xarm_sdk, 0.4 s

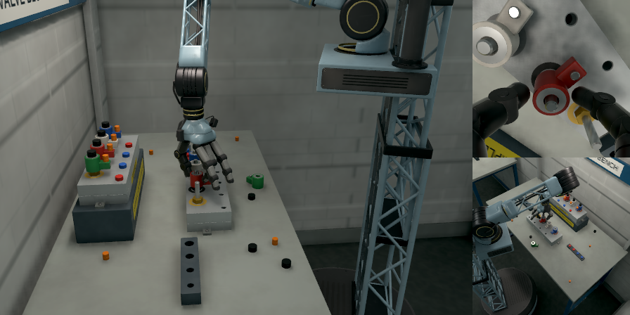R 507 287 113, -3 2 -100, -90 44 4, 46, tips 0 -36 175, 30 104 171, 0 33 177, -30 103 172. Base. Camera 123 1445 684, 20 -90 -39, -97 -23 1
arm.set_servo_cartesian([506.5, 286.7, 113.2, 177.7, 0.2, -116.0])
arm.set_gripper_position(257)
arm.move_thumb(0.0, -36.0, 175.2)
arm.move_index(30.3, 104.2, 171.4)
arm.move_middle(0.0, 33.3, 177.2)
arm.move_ring(-30.3, 102.8, 171.7)
base.move(0.0, 0.0, 0.0)

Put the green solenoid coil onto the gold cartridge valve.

arm.set_servo_cartesian([505.8, 286.6, 158.8, 179.3, 0.1, -116.0])
arm.set_gripper_position(285)
arm.move_thumb(0.0, -37.8, 176.1)
arm.move_index(30.3, 123.6, 158.0)
arm.move_middle(0.0, 36.0, 178.1)
arm.move_ring(-30.3, 123.5, 157.5)
base.move(0.1, 0.0, 0.0)
